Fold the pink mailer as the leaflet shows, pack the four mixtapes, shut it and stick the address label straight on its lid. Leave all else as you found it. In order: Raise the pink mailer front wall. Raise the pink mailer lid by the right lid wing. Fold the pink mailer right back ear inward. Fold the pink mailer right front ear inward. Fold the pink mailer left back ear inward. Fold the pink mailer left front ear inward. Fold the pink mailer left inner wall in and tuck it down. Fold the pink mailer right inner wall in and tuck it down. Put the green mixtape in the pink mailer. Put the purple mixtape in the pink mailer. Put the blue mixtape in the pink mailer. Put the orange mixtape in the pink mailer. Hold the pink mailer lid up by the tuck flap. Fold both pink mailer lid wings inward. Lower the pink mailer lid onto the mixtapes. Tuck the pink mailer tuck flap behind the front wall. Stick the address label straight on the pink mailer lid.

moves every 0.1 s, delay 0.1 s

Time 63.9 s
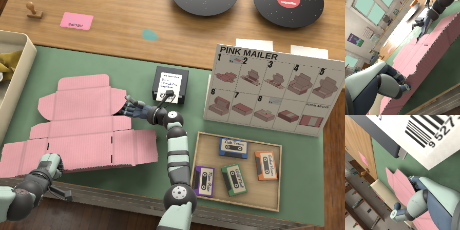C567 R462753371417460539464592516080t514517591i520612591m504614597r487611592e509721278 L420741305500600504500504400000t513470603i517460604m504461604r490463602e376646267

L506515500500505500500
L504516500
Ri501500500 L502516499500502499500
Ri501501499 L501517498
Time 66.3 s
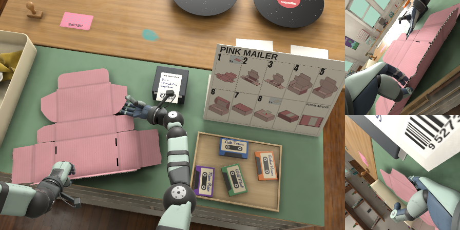C567 R462754371417460539464592516080t514517591i520612591m504614597r487611592e509721278 L422759304500600503495503400023t513482604i517445605m504448605r489449602e381658277

Ri500501499 Lt500511500i500488500m499485500r500483500
Ri501504496 Lt500511500i500488500m500485500r500488501
Ri501505495 Lt500511500i500488500m500487500r500487500
Ri501500500r499499500 Lt500512500i500489500m500488500r500487500
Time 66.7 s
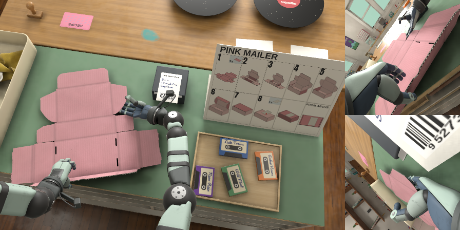C567 R462754371417460539464592516080t514517591i521615588m504614597r487611592e509721278 L422759304500600503495503400053t512495605i517430606m504430605r490431602e381658277

Ri500497502 Li500492500m500491500
Ri500497503 Lt500504500
Rr499499500 Lt500499500r500498500
hold
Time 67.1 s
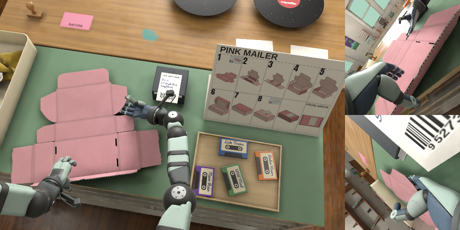C567 R462754371417460539464592516080t514517591i521613590m504614597r487610592e509721278 L422759304500600503495503400069t512503605i517422606m504421605r490421602e381658277

Ri500499501r500499501 Lt500497500
Rr501500501
L500499498
hold
L500499498
L500499498
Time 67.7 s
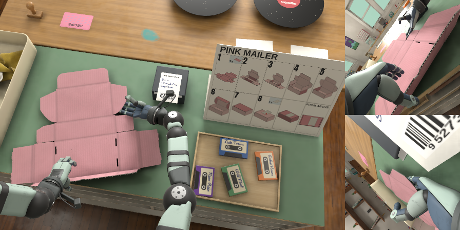C567 R462754371417460539464592516080t514518591i521612591m504614597r487610593e509721278 L422759304500600503495503400066t513500605i517422606m504421605r490421602e381658276

L500499498
hold
L500499498
hold
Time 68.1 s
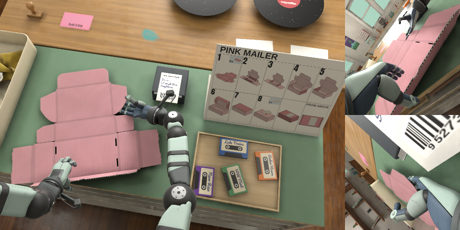C567 R462754371417460539464592516080t514517591i521612591m504614597r487610593e509721278 L423758304500600503495503400066t513500605i517422606m504421605r490421602e382658276

hold
L500495497500499500500
L501491495500497500500
L503487493500496500500
L505486492500495501500
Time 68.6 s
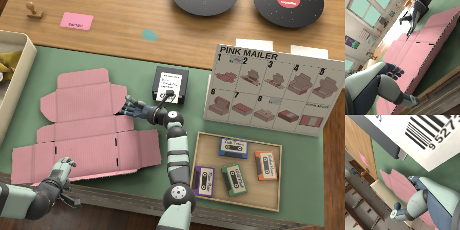C567 R462754371417460539464592516080t514517591i521612591m504614597r487610593e509721278 L423756302500600503497503400066t513500605i517422606m504421605r490421602e384655275

L505490494500496500500
L505495498500498500500
L504498502
L504498505499500500500
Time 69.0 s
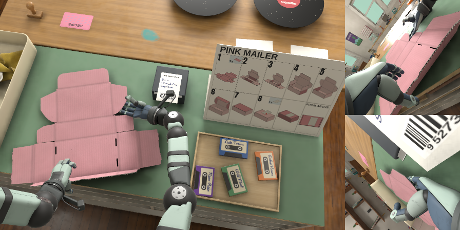C567 R462754371417460539464592516080t514517591i521612591m504614597r487610593e509721278 L425753301500600503502503400066t513500605i517422606m504421605r490421602e387653273

L505499507499501500500
L506499509499501500500
L507499512499501500500
L508498515
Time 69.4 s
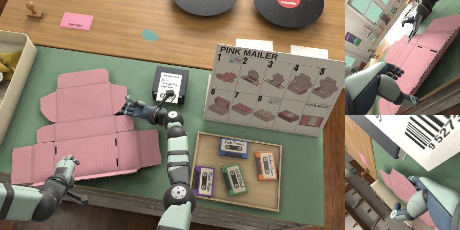C567 R462754371417460539464592516080t514517591i521612591m504614597r487610593e509721278 L428752305500600502501502400066t513500605i517422606m504421605r490421602e387654274

L509498517499501500500
L509498518
L507498516
L505499512500501499500
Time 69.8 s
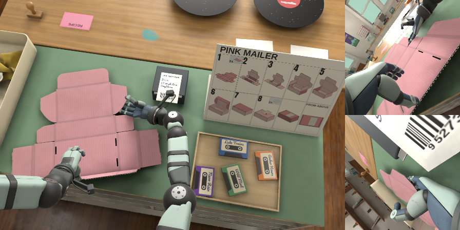C567 R462754371417460539464592516080t514517591i521612591m504614597r487610593e509721278 L432752313499600500500500400066t513500605i517422606m504421605r490421602e388656275

L502499506
hold
hold
Lt500499500i500501500m500502500r500502500
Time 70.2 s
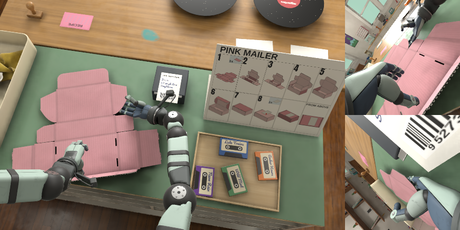C567 R462754371417460539464592516080t514517591i521612591m504614597r487610593e509721278 L433752315500600500499500400066t513500605i517422606m504421605r490421602e387656275

L500500499t500495500i500504500m500505500r500505500
hold
Lt500496500i500504500m500505500r500505500
Lt500496500i500504500m500505500r500505500
Lt500496500i500504500m500505500r500505500
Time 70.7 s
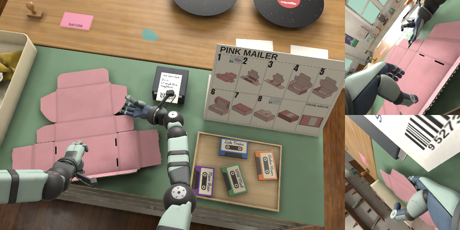C567 R462754371417460539464592516080t514517591i521612591m504614597r487610593e509721278 L433752315500600500499500400056t513495605i517426606m504427605r490427602e387656275

Lt500496500i500504500m500505500r500505500
Lt500496500i500504500m500505500r500505500
Lt500496500i500504500m500505500r500505500
Lt500496500i500504500m500505500r500505500
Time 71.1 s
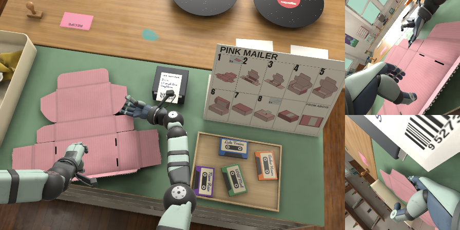C567 R462754371417460539464592516080t514517591i521612591m504614597r487610593e509721278 L433752315500600500499500400046t513491605i517431606m504433605r490433602e387656275

Lt500496500i500505500m500505500r500505500
L499499499t500496500i500505500m500505500r500505500
Lt500496500i500506500m500505500r500505500
Lt500496500i500506500m499505500r500505500
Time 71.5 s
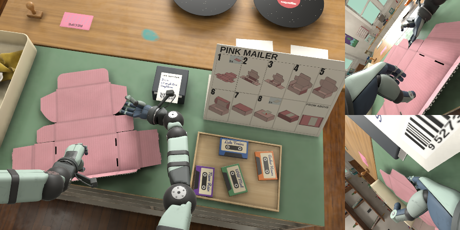C567 R462754371417460539464592516080t514517591i521612591m504614597r487610593e509721278 L433752315500600500499500400035t513486605i517437606m504439605r490439602e387656275

Lt500495500i500506500m499505500r500505500
Lt500495500i500506500m500505500r500505500
Lt500495500i500506500m500505500r500505500
Lt500495500i500506500m500505500r500505500
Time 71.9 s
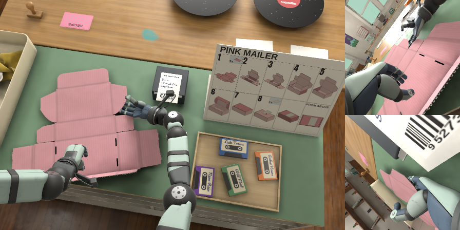C567 R462754371417460539464592516080t514517591i521612591m504614597r487610593e509721278 L433752315500600500499500400023t513481605i517444606m503445605r490445602e387656275

Lt500495500i500506500m500505500r500505500
Lt500495500i500506500m500505500r500505500
Lt500495500
Lt500495500
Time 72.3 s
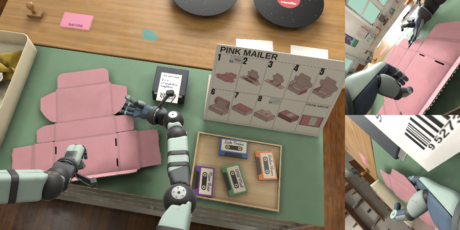C567 R462754371417460539464592516080t514517591i521612591m504614597r487610593e509721278 L433752315500600500499500400011t513475605i517451606m503451605r490451602e387656275

Lt500494500m500501500
Lt500497499i500502499m500501500
Lt500492497i500505498m500503499
Lt500498500i501500500m500501500
